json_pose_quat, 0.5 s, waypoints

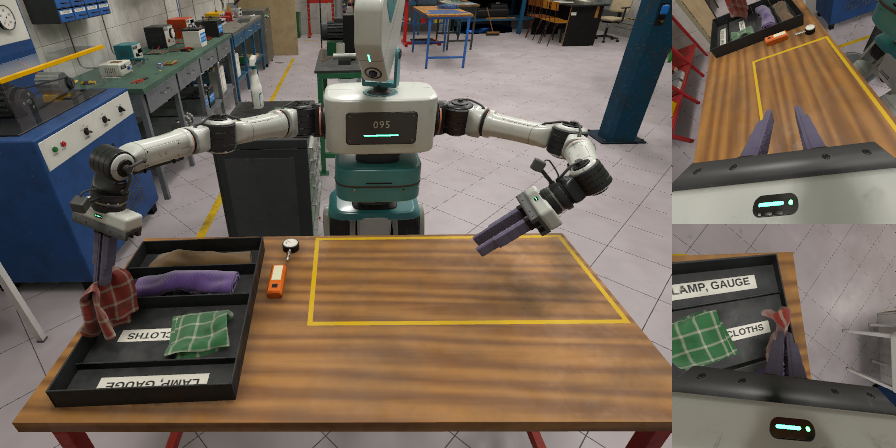R 617 -630 977, 21 -28 -94, -31 -93 20, 3. L 510 208 979, -4 -75 -67, -99 13 -9, 40. Base. Camera 1299 -106 1535, -85 -2 -53, -1 100 -2
{"right": {"position": [0.617, -0.630, 0.977], "rotation": [0.124, 0.974, -0.142, 0.128], "gripper": 0.003}, "left": {"position": [0.510, 0.208, 0.979], "rotation": [0.279, 0.588, -0.698, 0.299], "gripper": 0.040}, "base": [0.000, 0.000, 0.000]}

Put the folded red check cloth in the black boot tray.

{"right": {"position": [0.632, -0.524, 0.896], "rotation": [0.269, 0.961, -0.049, 0.043], "gripper": 0.000}}
